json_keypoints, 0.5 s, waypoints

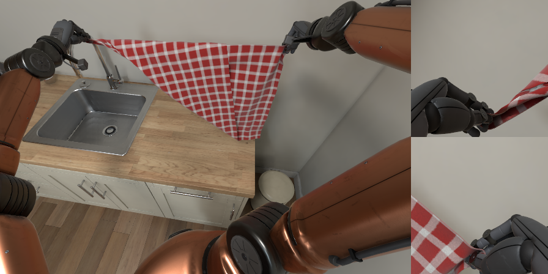R 350 -557 460, 41 -9 -91, 69 -62 37, 0, tips 13 37 103, 18 42 105, 4 37 104, -11 38 102. L 759 -100 460, 57 -53 -63, -52 36 -77, 0, tips 13 -42 104, 19 -46 107, 3 -37 104, -10 -38 103. Head -36 52. Camera 41 -44 749, 50 -36 -79, -59 -81 0
{"right": {"points": [300.5, -546.8, 568.6, 343.2, -551.0, 456.1, 357.0, -563.4, 463.6], "thumb": [12.5, 37.1, 103.2], "index": [18.5, 42.4, 105.3], "middle": [3.8, 36.8, 104.3], "ring": [-10.9, 37.7, 101.8]}, "left": {"points": [690.6, -35.8, 535.0, 753.4, -96.2, 451.9, 763.8, -103.4, 467.3], "thumb": [13.4, -41.6, 104.0], "index": [18.8, -45.8, 106.6], "middle": [3.5, -36.8, 103.8], "ring": [-10.5, -38.4, 102.6]}, "head": [-0.626, 0.910]}

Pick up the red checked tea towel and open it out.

{"right": {"points": [326.1, -512.0, 612.9, 359.4, -531.2, 498.8, 375.4, -541.0, 506.9], "thumb": [18.9, 71.7, 79.0], "index": [14.8, 19.9, 92.0], "middle": [4.7, 25.8, 96.8], "ring": [-10.9, 37.6, 101.8]}, "left": {"points": [672.4, -41.7, 472.6, 726.9, -111.5, 391.0, 739.8, -116.2, 406.2], "thumb": [19.6, -79.5, 77.6], "index": [14.9, -17.2, 91.0], "middle": [4.8, -27.7, 98.0], "ring": [-10.4, -39.1, 102.5]}}
